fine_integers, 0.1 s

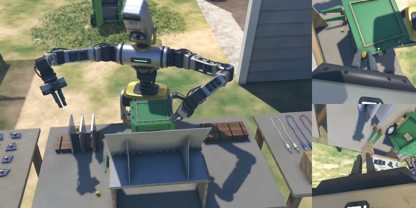R 554 -293 368, 29 41 -86, -82 58 0, 13. L 446 231 267, -15 -56 -82, -97 26 0, 17. Base. Camera 1729 359 1334, -78 -13 -61, -17 99 0
55401,-29273,36828,-12223,23583,3332,1287,44568,23114,26735,15871,-20693,5006,1683,0,0,0

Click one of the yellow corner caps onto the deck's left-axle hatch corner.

55388,-29286,36810,-12221,23587,3331,1287,44609,23201,26137,15905,-20704,4983,740,2,-18,-6
